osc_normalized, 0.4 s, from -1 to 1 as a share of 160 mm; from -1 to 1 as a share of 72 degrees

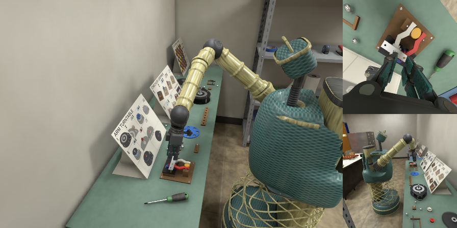R 567 286 110, 13 11 -99, -42 91 4, 22. Base. Camera 286 1079 885, 28 -80 -53, -95 -32 -2

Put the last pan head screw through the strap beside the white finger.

[-0.158, -0.608, 0.005, 0.125, -0.103, -0.096, 0.61, 0.000, 0.000, 0.000]
